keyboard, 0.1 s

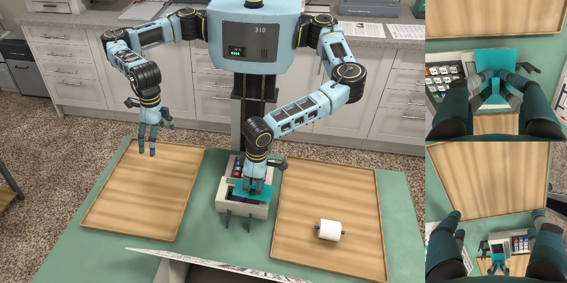R -199 673 799, 0 100 0, 37 0 93, 112, tips 19 -66 131, 19 66 131, -19 66 131, -19 -66 131. L 100 794 690, 1 100 0, -31 0 -95, 6, tips 18 10 131, 19 -12 131, -19 -13 131, -19 12 131. Base. Camera 909, -2 66 75, 100 4 0

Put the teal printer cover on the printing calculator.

L> a6 f3 w2 q1 x6 index 0 -1 1 middle 0 -1 1 ring 0 1 0
